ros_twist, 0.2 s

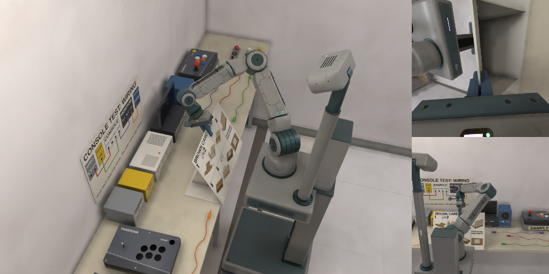R 411 15 235, -50 -3 -87, 86 5 -50, 3. Base. Camera 28 1195 1505, 22 -66 -72, -94 -33 1

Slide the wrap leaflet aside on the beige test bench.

twist: {linear: {x: 0.004, y: 0.002, z: 0.003}, angular: {x: 0.00, y: 0.00, z: 0.00}}
gripper: {position: 0.000}
cmd_vel: {linear: {x: 0.000, y: 0.000}, angular: {z: 0.00}}
